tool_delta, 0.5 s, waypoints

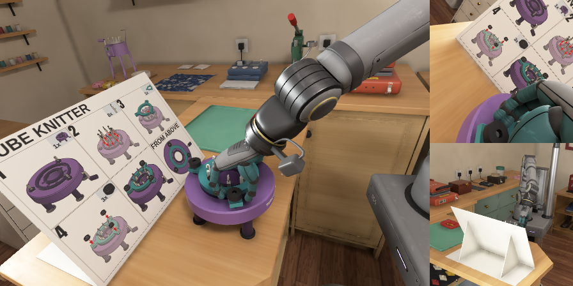R 2 307 323, 1 100 0, -95 1 32, 36, tips 13 16 104, 18 64 105, 4 64 105. Base. Camera 425, -6 52 85, 99 11 0

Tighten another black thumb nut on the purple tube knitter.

R499499500499499407501t500500500i500500500m500500500 B500500500
